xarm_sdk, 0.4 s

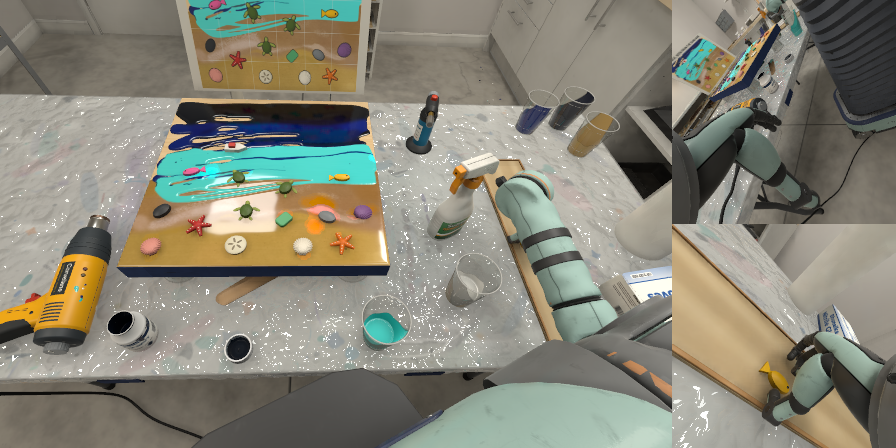R 261 -606 6, -2 -4 -100, -48 -88 5, 31, tips 12 10 91, 13 70 92, 5 36 62. L 270 518 101, -7 -3 -100, -41 91 0, 81, tips 13 16 100, 18 -95 101, 3 -95 102. Base. Head -25 50. Camera 117 -32 611, 49 -27 -83, -42 -91 5
right.set_servo_cartesian([261.2, -605.7, 5.8, 177.3, 0.0, -28.5])
right.set_gripper_position(324)
right.move_thumb(12.2, 9.7, 91.0)
right.move_index(12.6, 69.6, 91.8)
right.move_middle(5.3, 36.3, 61.9)
left.set_servo_cartesian([270.3, 517.8, 100.8, 180.0, -4.3, -155.8])
left.set_gripper_position(850)
left.move_thumb(13.1, 16.2, 100.1)
left.move_index(17.7, -95.1, 101.0)
left.move_middle(3.4, -95.1, 102.5)
base.move(0.0, 0.0, 0.0)
head.move(-24.9, 50.1)

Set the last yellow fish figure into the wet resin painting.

right.set_servo_cartesian([257.6, -607.5, 4.5, 177.3, 0.1, -30.7])
right.set_gripper_position(269)
right.move_thumb(12.7, 13.6, 90.5)
right.move_index(13.2, 65.3, 90.9)
right.move_middle(5.3, 36.3, 61.3)
left.set_servo_cartesian([270.4, 517.5, 100.9, 180.0, -4.3, -155.8])
left.move_thumb(12.8, 16.7, 99.8)
left.move_index(18.1, -95.0, 101.4)
head.move(-24.8, 50.0)
